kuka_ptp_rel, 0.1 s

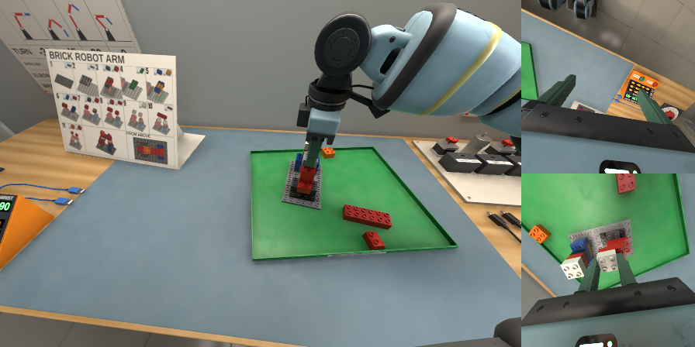R joints 138 33 -85 96 101 -100 -6, 539 -152 114, 1 0 -100, -94 34 0, 30. L joints 49 136 20 110 -35 100 -151, 334 350 319, 0 0 -100, 0 100 0, 110. Torso joints 248. Base. Head -5 45. Camera 242 -7 368, 70 -6 -71, -9 -100 0

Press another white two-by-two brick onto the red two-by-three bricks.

R: GRIP(1.5)
